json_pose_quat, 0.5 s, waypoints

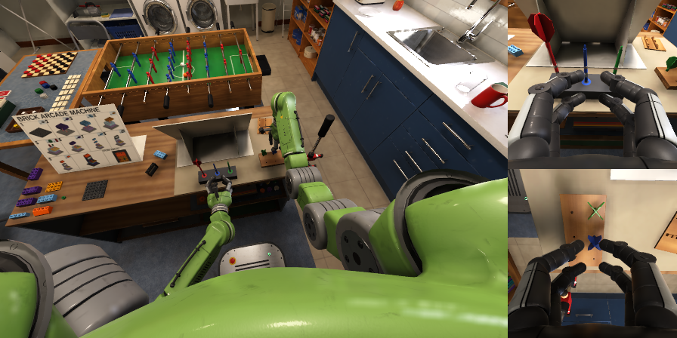R 598 -207 871, 0 0 -100, 100 6 0, 19, tips 19 -18 147, 18 17 147, -18 17 146, -18 -17 146. L 443 88 871, 94 2 -34, 2 -100 0, 20, tips 18 18 146, 18 -18 147, -18 -18 147, -18 18 147. Base. Camera 98 -11 1553, 49 -8 -87, -16 -99 0
{"right": {"position": [0.598, -0.207, 0.871], "rotation": [0.001, -0.684, -0.729, 0.000], "gripper": 0.019, "thumb": [0.019, -0.018, 0.147], "index": [0.018, 0.017, 0.147], "middle": [-0.018, 0.017, 0.146], "ring": [-0.018, -0.017, 0.146]}, "left": {"position": [0.443, 0.088, 0.871], "rotation": [0.006, -0.820, -0.009, -0.572], "gripper": 0.020, "thumb": [0.018, 0.018, 0.146], "index": [0.018, -0.018, 0.147], "middle": [-0.018, -0.018, 0.147], "ring": [-0.018, 0.018, 0.147]}, "base": [0.000, 0.000, 0.000]}

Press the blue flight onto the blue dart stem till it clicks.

{"right": {"position": [0.604, -0.223, 0.856], "rotation": [-0.002, -0.695, -0.719, -0.001], "gripper": 0.020, "index": [0.018, 0.018, 0.147]}, "left": {"index": [0.018, -0.018, 0.146], "ring": [-0.018, 0.017, 0.146]}}
